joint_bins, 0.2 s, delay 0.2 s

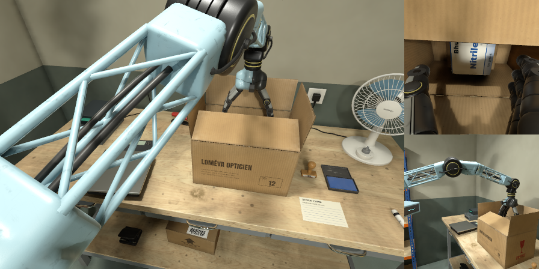R joints -24 67 17 44 -17 71 -99, 858 461 1162, 0 0 -100, -71 71 0, 152, tips 0 -92 176, 30 90 178, 0 90 178, -30 90 178. Torso joints 755. Camera 273 -101 1624, 44 68 -59, 83 -55 -1

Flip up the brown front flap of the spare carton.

130 121 128 140 128 123 129 255 128 128 128 128 128 128 128 128 128 128 128 128 128
